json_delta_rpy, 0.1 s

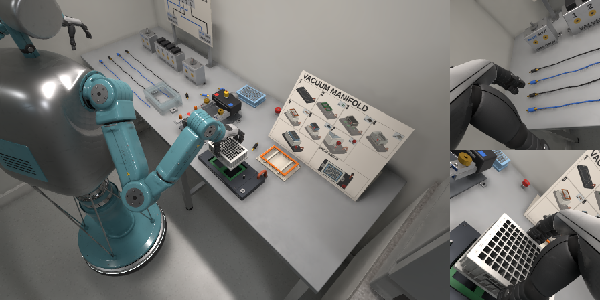R 179 -566 924, 0 0 -100, 87 -50 0, 76, tips 15 3 125, 21 94 126, 4 94 125. L 530 280 1013, 0 0 -100, -100 0 0, 96, tips 15 12 123, 21 -106 124, 4 -106 125. Base. Camera -400 -756 1636, 61 21 -77, 31 -95 -1

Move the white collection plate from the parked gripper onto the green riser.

{"right": {"position": {"x": 0.5, "y": 1.0, "z": -5.5}, "grip": 0.64}}
